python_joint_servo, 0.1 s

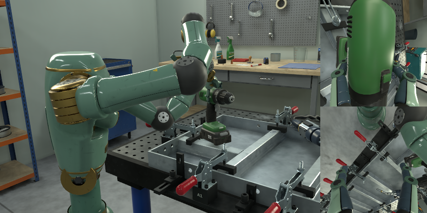R joints 101 13 -66 92 100 -115 -7, 358 18 382, 0 0 -100, 0 100 0, 83, tips 0 -50 96, 0 49 97. L joints 54 -10 21 93 -48 -98 170, 498 310 275, 37 52 -77, 75 31 58, 59, tips 0 28 97, 0 -41 99. Torso joints 430. Camera 190 -896 564, 7 96 -26, 100 -8 -5
right.servo_j([1.770, 0.219, -1.152, 1.605, 1.740, -2.012, -0.119])
right.gripper.move(0.083)
right.move_thumb(0.000, -0.050, 0.096)
right.move_index(0.000, 0.049, 0.097)
left.servo_j([0.944, -0.173, 0.372, 1.624, -0.837, -1.705, 2.974])
left.gripper.move(0.059)
left.move_thumb(0.000, 0.028, 0.097)
left.move_index(0.000, -0.041, 0.099)
torso.move(0.430)

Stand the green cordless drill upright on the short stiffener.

right.servo_j([1.768, 0.220, -1.153, 1.608, 1.739, -2.011, -0.118])
left.servo_j([0.912, -0.176, 0.415, 1.646, -0.853, -1.670, 2.965])
left.gripper.move(0.043)
left.move_thumb(0.000, -0.004, 0.085)
left.move_index(0.000, 0.023, 0.072)
